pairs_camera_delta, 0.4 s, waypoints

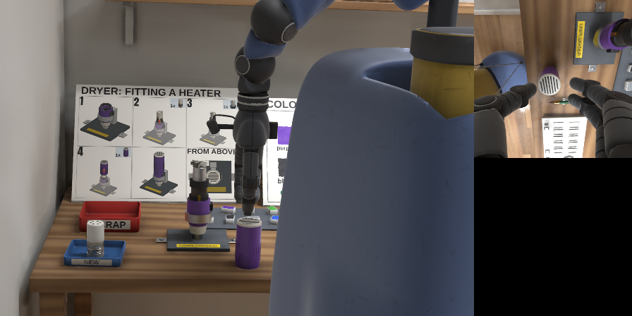R 21 78 1541, -5 96 26, -1 -26 97, 53, tips 0 -39 176, 15 37 178, -15 37 178. Camera 584, 4 -97 -24

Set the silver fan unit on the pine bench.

position x=-58 y=-91 z=+47 rotation rx=+1.2 ry=+0.1 rz=-0.4 grip=-1 thumb thumb_x=+0 thumb_y=+0 thumb_z=+1 index index_x=+0 index_y=+0 index_z=+0 middle middle_x=+0 middle_y=+0 middle_z=+0
